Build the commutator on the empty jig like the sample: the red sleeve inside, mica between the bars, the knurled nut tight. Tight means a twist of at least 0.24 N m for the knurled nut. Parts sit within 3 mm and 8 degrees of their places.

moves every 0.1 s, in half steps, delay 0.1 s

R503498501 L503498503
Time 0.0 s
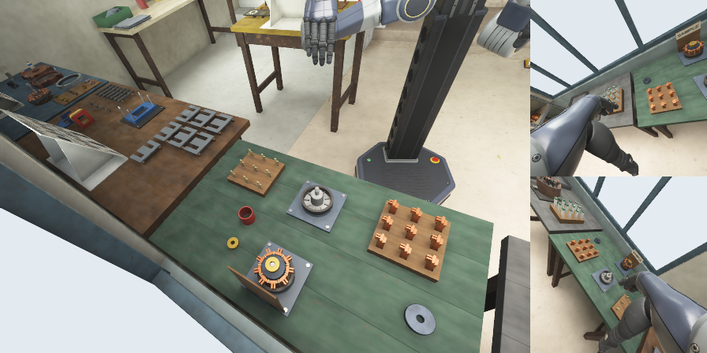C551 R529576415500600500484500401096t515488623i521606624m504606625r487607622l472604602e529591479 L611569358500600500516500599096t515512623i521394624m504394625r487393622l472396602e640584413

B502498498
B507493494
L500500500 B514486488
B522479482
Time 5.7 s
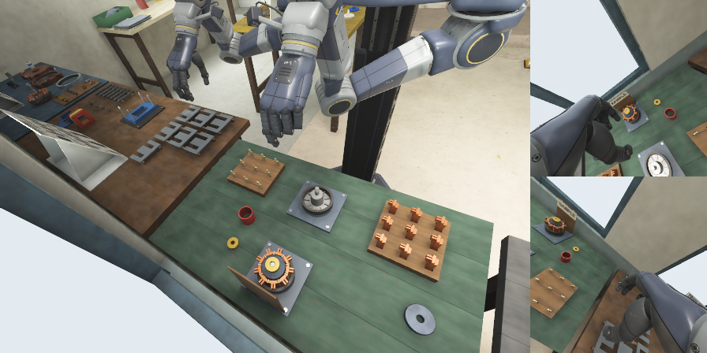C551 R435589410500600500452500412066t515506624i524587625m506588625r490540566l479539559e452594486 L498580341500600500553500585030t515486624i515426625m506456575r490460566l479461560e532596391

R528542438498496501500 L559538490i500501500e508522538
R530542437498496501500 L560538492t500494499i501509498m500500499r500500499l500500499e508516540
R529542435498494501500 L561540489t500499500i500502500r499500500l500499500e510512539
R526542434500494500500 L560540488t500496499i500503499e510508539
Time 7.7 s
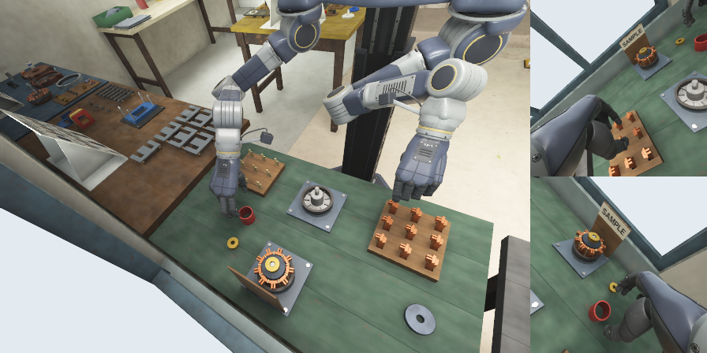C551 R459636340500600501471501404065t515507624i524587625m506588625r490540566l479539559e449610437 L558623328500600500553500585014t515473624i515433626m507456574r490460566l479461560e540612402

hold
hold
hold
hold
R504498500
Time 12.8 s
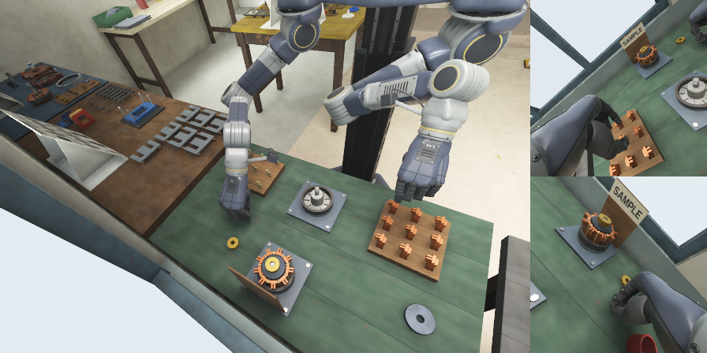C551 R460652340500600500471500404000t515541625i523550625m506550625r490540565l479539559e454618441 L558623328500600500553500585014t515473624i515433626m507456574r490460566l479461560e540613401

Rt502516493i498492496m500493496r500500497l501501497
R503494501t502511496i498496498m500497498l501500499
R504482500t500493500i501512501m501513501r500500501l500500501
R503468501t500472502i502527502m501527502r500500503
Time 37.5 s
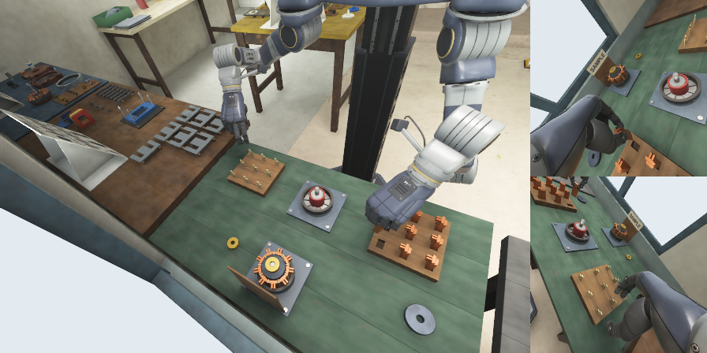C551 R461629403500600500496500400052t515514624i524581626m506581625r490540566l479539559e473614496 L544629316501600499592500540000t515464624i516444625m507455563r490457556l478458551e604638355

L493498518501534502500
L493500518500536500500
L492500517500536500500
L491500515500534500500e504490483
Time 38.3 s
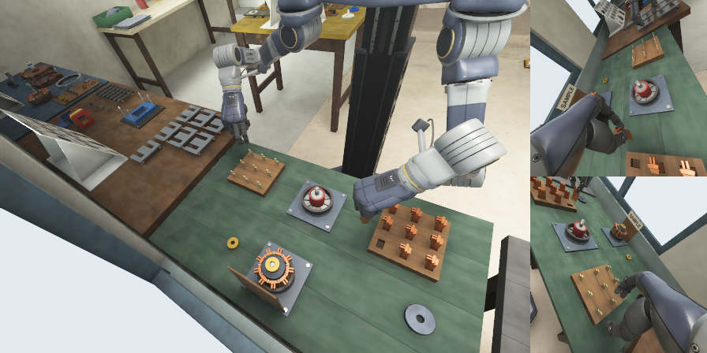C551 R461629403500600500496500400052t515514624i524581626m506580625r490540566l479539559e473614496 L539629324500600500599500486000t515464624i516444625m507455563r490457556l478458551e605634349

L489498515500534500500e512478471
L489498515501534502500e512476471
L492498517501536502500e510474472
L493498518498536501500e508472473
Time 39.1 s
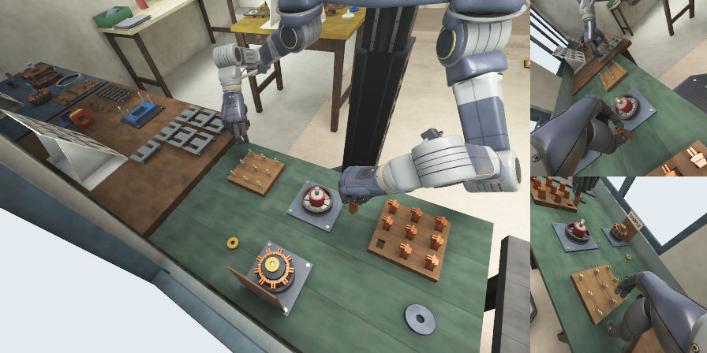C551 R461629403500600500496500400052t515514624i524581626m506580625r490540566l479539559e473614496 L534629331499600500575501434000t515464624i516444625m507455563r490457556l478458551e609621334

L490498517500534500500e495464472
L492498517500534500500e491464473
L492498517501536502500e489462474
L492498517501536502500e488460477
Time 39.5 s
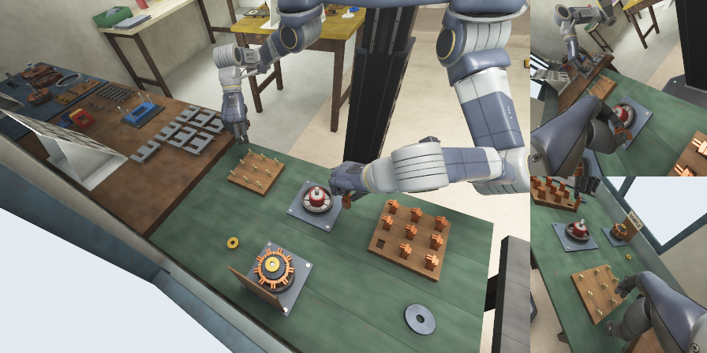C551 R461629403500600500496500400052t515514624i524581626m506580625r490540566l479539559e473614496 L531629334499600500558500418000t515464624i516444625m507455563r490457556l478458551e607615330

L493498518500534500500e484460478
L493498518500534500500e481462480
L492498517500536500500e477462482
L491498515500536500500e473460483
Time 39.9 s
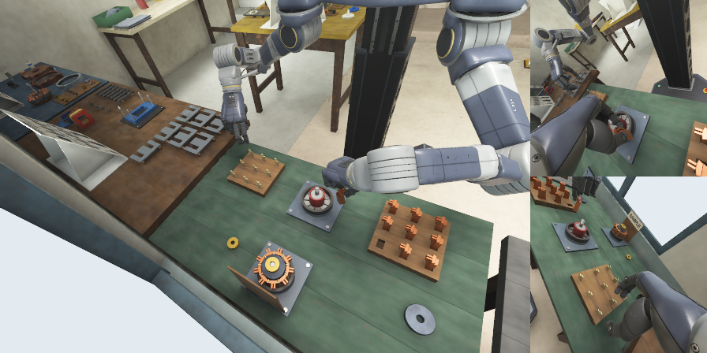C551 R461629403500600500496500400052t515514624i524581626m506580625r490540566l479539559e473614496 L529629338498600500533501406000t515464624i516444625m507455563r490457556l478458551e604606325

L491498515501534502500e471458484
L492498517501534502500e470460487
L492498517500534500500e467460490
L492500517500536500500e464460492
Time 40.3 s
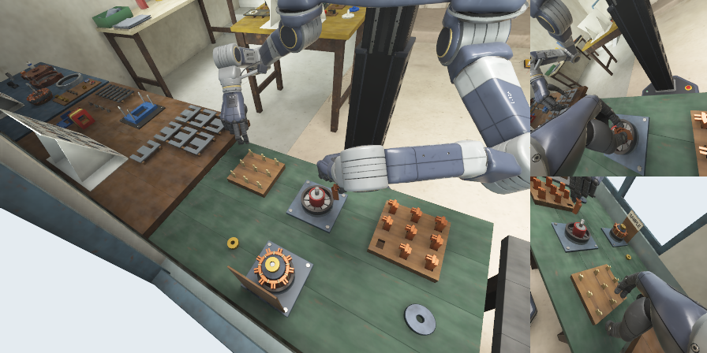C551 R461629403500600500496500400052t515514624i524581626m506580625r490540566l479539559e473614496 L527629341498600501506501400000t515464624i516444625m507455563r490457556l478458551e598597321

L494502516500534500500e467464494
L496508510500522500500e477476497
L499514507500512500500
hold
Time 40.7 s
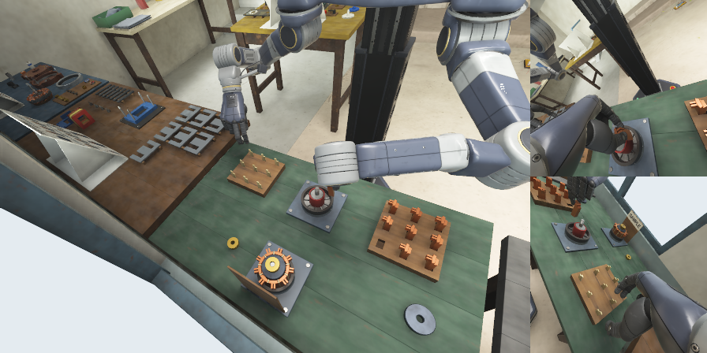C551 R461629403500600500496500400052t515514624i524581626m506581625r490540566l479539559e473614496 L525630344499600501483501401000t515464624i516444625m507455563r490457556l478458551e592590320

L503502501e500494500
hold
hold
Lt503490497i501508497
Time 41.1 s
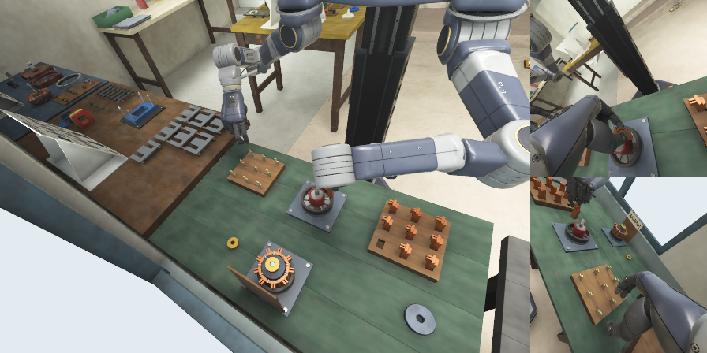C551 R461629403500600500496500400052t515514624i524581626m506580625r490540566l479539559e473614496 L525632344499600501481501402000t515464624i516444625m507455563r490457556l478458551e591589320

hold
L503498501501500502500
L503500501502500504500
L503504501501500506500
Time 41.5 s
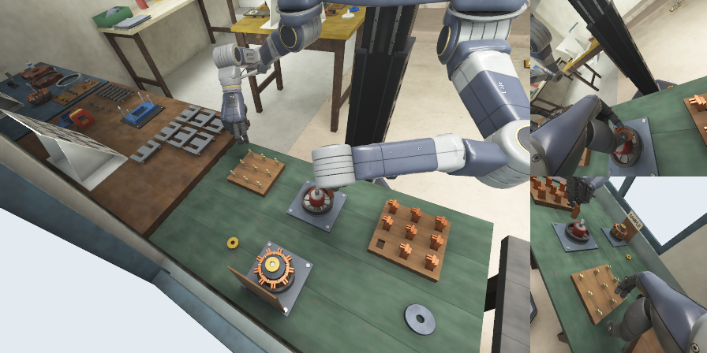C551 R461629403500600500496500400052t515514624i524581626m506580625r490540566l479539559e473614496 L525632344499600501481501402000t517463624i516443625m507455563r490457556l478458551e591589320

L503510501501500508500
L505512502502500510500t500491497
L505512502502500510500
L503512503503500512500
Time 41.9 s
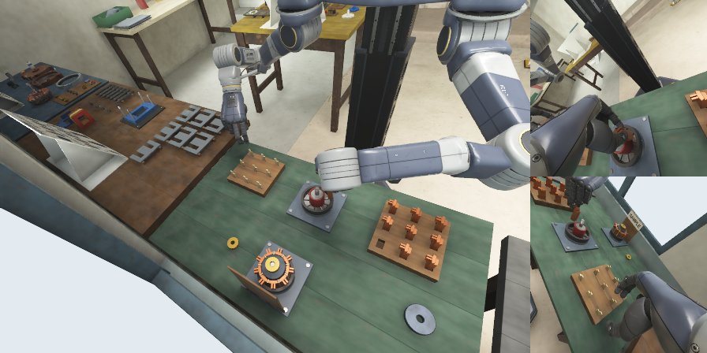C551 R461629403500600500496500400052t515514624i524581626m506581625r490540566l479539559e473614496 L524634344493600503481501402000t517463624i516443625m507455563r490457556l478458551e594592320

L503512503503500512500
L503512503502500510500
L503510501501500508500
L502506499501500506500
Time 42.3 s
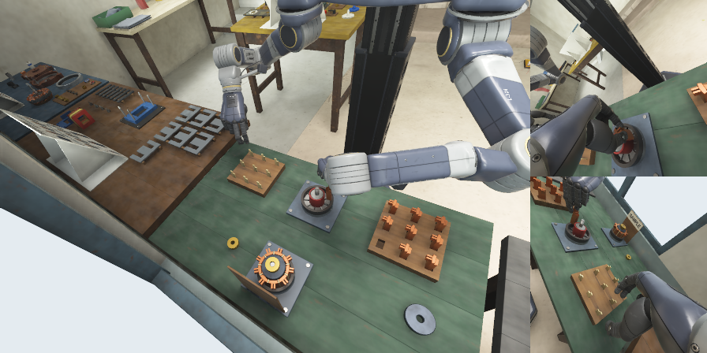C551 R461629403500600500496500400052t515514624i524581626m506580625r490540566l479539559e473614496 L524637345485599505481502402000t516463624i516443625m507455563r490457556l478458551e598596321

L503502501
hold
hold
hold
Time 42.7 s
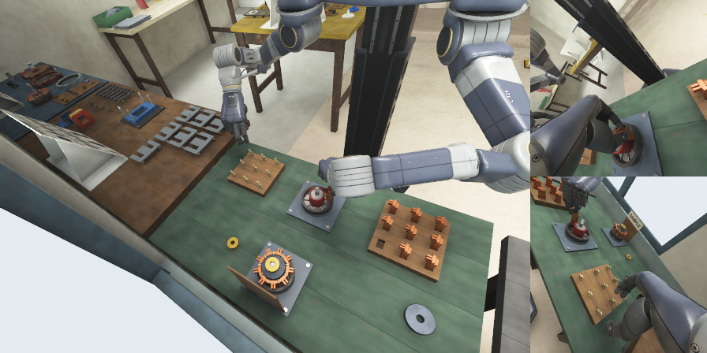C551 R461629403500600500496500400052t515514624i524581626m506580625r490540566l479539559e473614496 L524638345482598505481501402000t516463624i516443625m507455563r490457556l478458551e599597321

L502498499501504502500
L502498499500510504500
L502500499499514507500
L502500499499514507500
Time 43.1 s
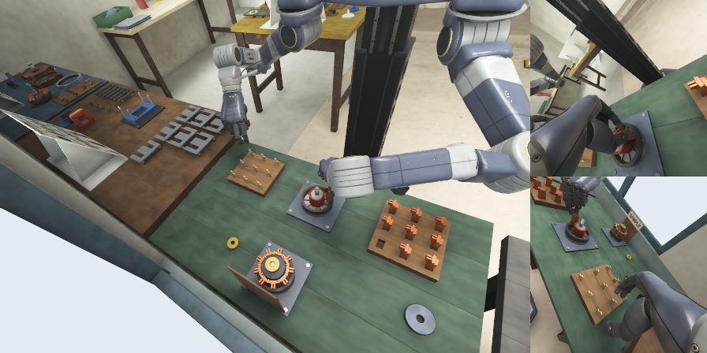C551 R461629403500600500496500400052t515514624i524581626m506580625r490540566l479539559e473614496 L524638345480598506476501403000t516463624i516443625m507455563r490457556l478458551e599597321

L503504501500510504500
L503508501t499491497i501509497
L503510501e499498498
L503510501
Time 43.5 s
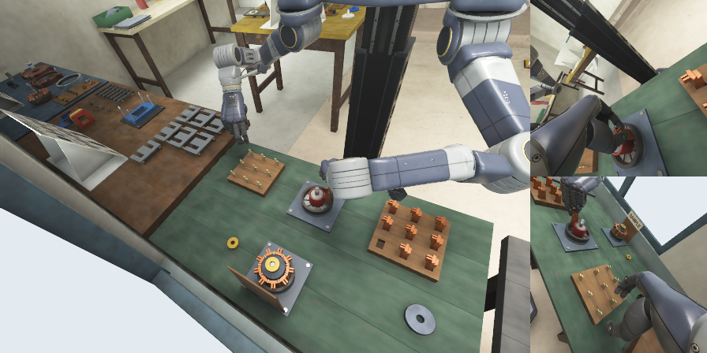C551 R461629403500600500496500400052t515514624i524581626m506580625r490540566l479539559e473614496 L524640345478597507470500405000t516463624i516443625m507455563r490457556l478458551e598598322

L502508499
L502506499
hold
hold
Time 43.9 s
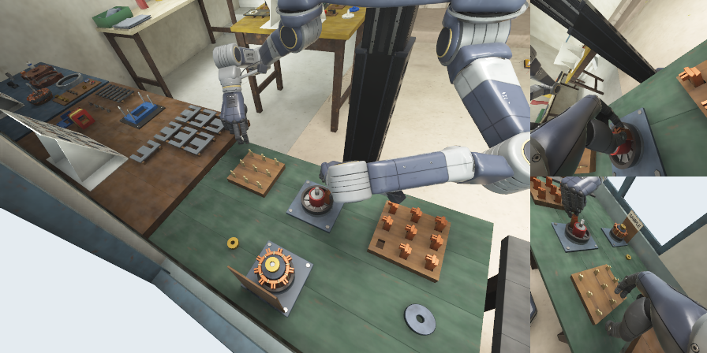C551 R461629403500600500496500400052t515514624i524581626m506580625r490540566l479539559e473614496 L524642344478597507470500404000t515463624i516443625m507455563r490457556l478458551e599598322

hold
L503496501503494501500
L505496502508486503500
L506498499508484503500
L504498500503492503500
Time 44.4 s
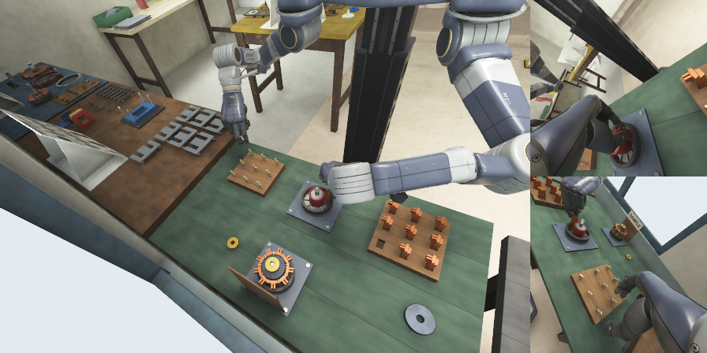C551 R461629403500600500496500400052t515514624i524581626m506581625r490540566l479539559e473614496 L524641345477597508475502403000t515463624i516443625m507455563r490457556l478458551e601599322

L503500501
L503504501
L503506501
L503506501
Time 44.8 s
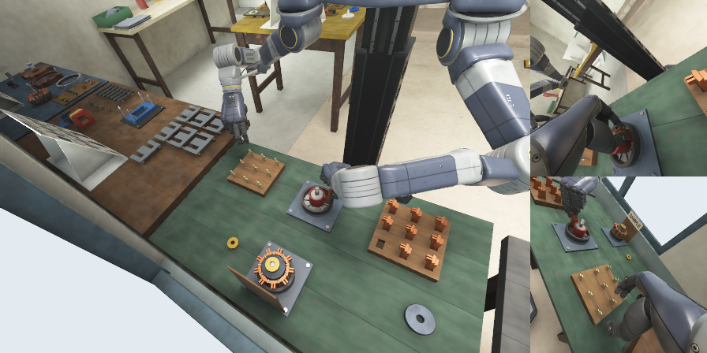C551 R461629403500600500496500400052t515514624i524581626m506580625r490540566l479539559e473614496 L525642344475597509479504402000t515463624i516443625m507455563r490457556l478458551e602601322

L503504501
hold
hold
hold
hold
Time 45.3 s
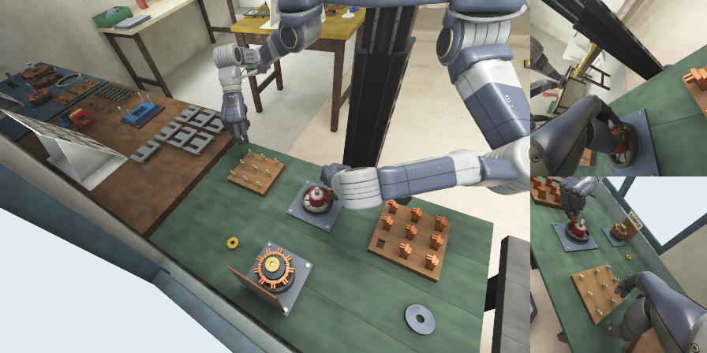C551 R461629403500600500496500400052t515514624i524581626m506580625r490540566l479539559e473614496 L525643344475597509479504402000t515463624i516443625m507455563r490457556l478458551e602601323

L501500502
hold
hold
hold
L503500501t501496499i501505499
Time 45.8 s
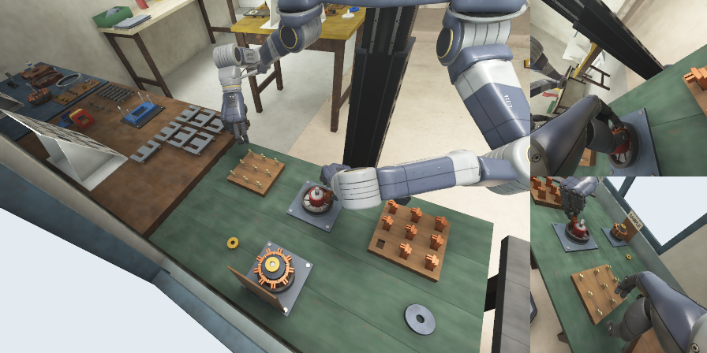C551 R461629403500600500496500400052t515514624i524581626m506580625r490540566l479539559e473614496 L525643345475597509479504402000t515463624i516443625m507455563r490457556l478458551e602602323

Lt501500500i500501500
Lt500502500i500499500
Lt500502500i500497500
Lt500503500i500496500
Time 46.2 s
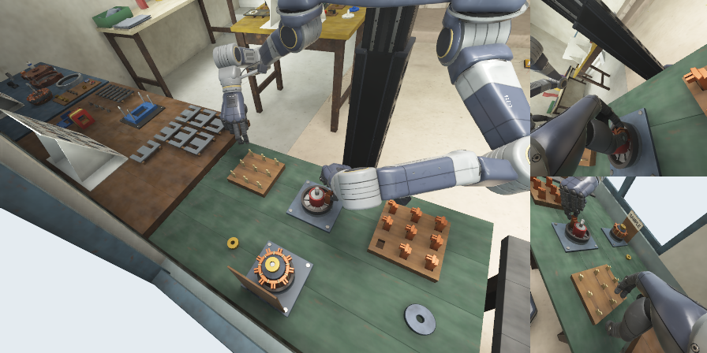C551 R461629403500600500496500400052t515514624i524581626m506580625r490540566l479539559e473614496 L525643345475597509479504402002t515465624i516442626m507455563r490457556l478458551e602602323

Lt500503500i499496500
Lt500503500i499497500m500501503r500502502l500501502
Lt500502500i499498500m500502504r500503504l501502503
Lt500502500m500501507r500502507l501502506
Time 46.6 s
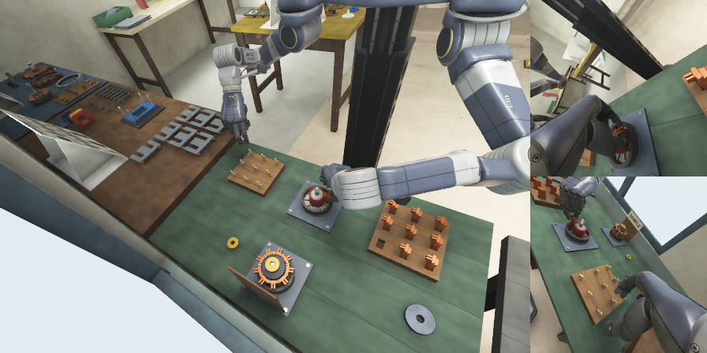C551 R461629403500600500496500400052t515514624i524581626m506580625r490540566l479539559e473614496 L525643345475597509479504402007t515469624i515438626m507456565r490458557l478459552e602602323

Li500499500m500500506l500501504
Lr500500504l500500502
Lm499501503r500500502l500500502
Lm499500502r500500502
Lm500500502r500500502
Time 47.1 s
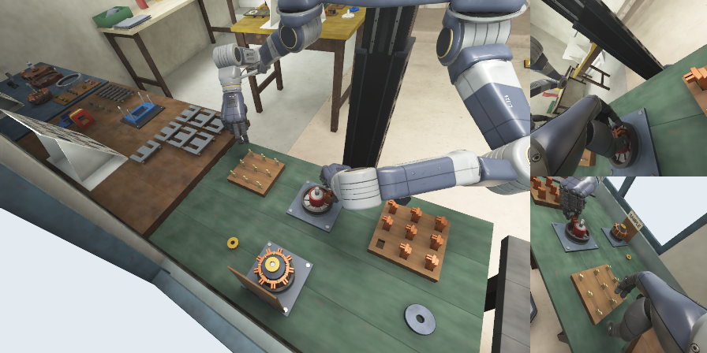C551 R461629403500600500496500400052t515514624i524581626m506580625r490540566l479539559e473614496 L525643345475597509479504402008t515470624i515436626m506457572r490460564l478460558e602602323

Lm500499502l500500501
L503490501
L503472503500498500500l501500501
L503462503500490500500e508482494
L503464501500476500500
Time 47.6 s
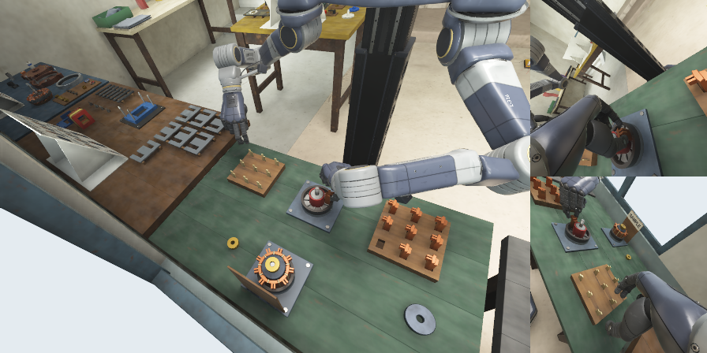C551 R461629403500600500496500400052t515514624i524581626m506580625r490540566l479539559e473614496 L525641345475597509479504402009t515470624i515436626m506456574r490460566l478461559e602601322

L504474498499466498500
L509484496499464498500
L513492495501464497500
L514498492501464497500e541504504
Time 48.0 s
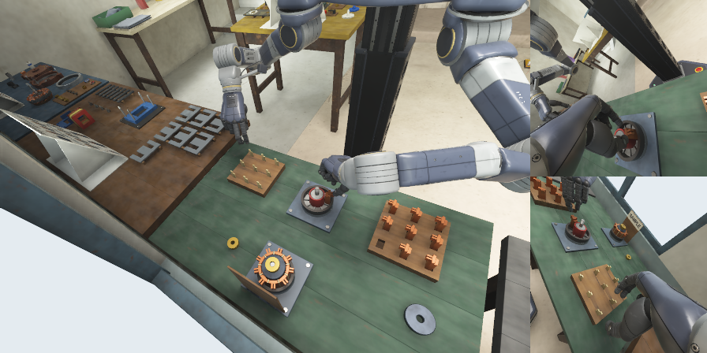C551 R461629403500600500496500400052t515514624i524581626m506580625r490540566l479539559e473614496 L525635344475597503502503400009t515470624i515436626m506456574r490460566l479461559e609600322

L514498492501464497500
L515500494501466497500
L515500494499466498500
L514500492498464496500
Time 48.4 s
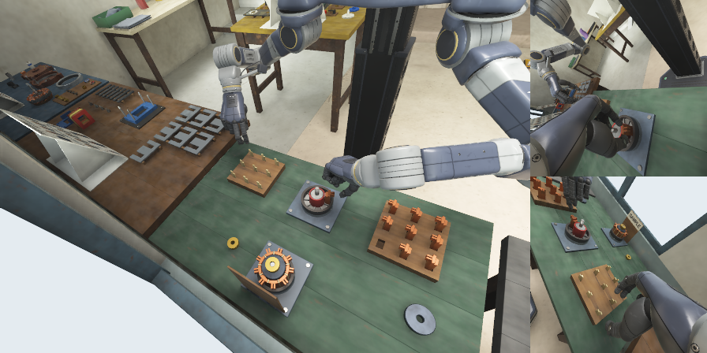C551 R461629403500600500496500400052t515514624i524581626m506581625r490540566l479539559e473614496 L528635342478597497529504404009t515470624i515436626m506456574r490460566l479461559e617601324

L514500492501464497500
L515502494503464497500e536502513
L515500494501464497500
L514498492501466497500
